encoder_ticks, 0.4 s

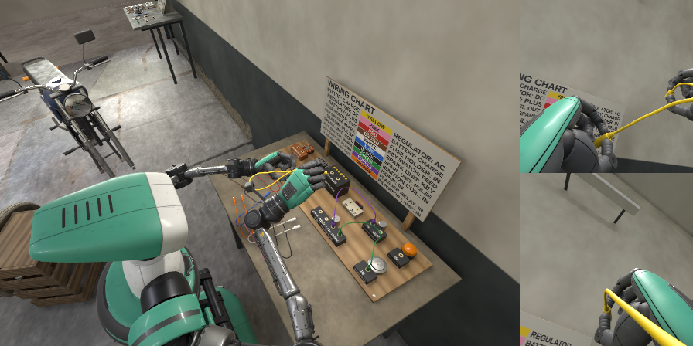R joints 104 43 -78 128 -13 -84 91, 553 -68 456, 98 5 -18, 19 -13 97, 2, tips 18 34 106, 18 57 108, 7 45 63, -10 43 56, -22 42 51. L joints 49 52 -32 128 23 -24 96, 537 53 344, 39 -89 -22, -77 -19 -61, 0, tips 18 -36 106, 19 -57 107, 6 -45 63, -10 -43 56, -22 -42 51. Torso joints 206. Base. Camera 210 -459 984, 26 64 -72, 89 -45 -8
3236,2537,1163,3500,1895,1091,3080,2,18,34,106,18,57,108,7,45,63,-10,43,56,-22,42,51,2604,2641,1687,3500,2308,1778,3135,0,18,-36,106,19,-57,107,6,-45,63,-10,-43,56,-22,-42,51,206,0,0,2048

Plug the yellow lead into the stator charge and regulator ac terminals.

3302,2525,1117,3423,1748,1220,3033,0,20,52,96,22,39,96,7,45,63,-10,43,56,-21,42,51,2481,2532,1684,3479,2333,1773,3223,0,19,-51,99,23,-40,93,6,-44,62,-10,-43,56,-21,-41,51,205,0,0,2048
